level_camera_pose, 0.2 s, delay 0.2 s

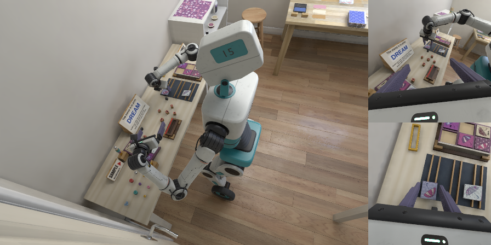R -280 1140 1002, 13 89 45, 96 0 -29, 59. L -286 925 549, 5 47 88, 94 -31 11, 128. Base. Camera 1181, -11 85 52, 99 12 0
R430785501513589545596500471059 L429731387505547588594469511128 B500500500

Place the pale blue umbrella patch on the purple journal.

R430787500513589545596500472059
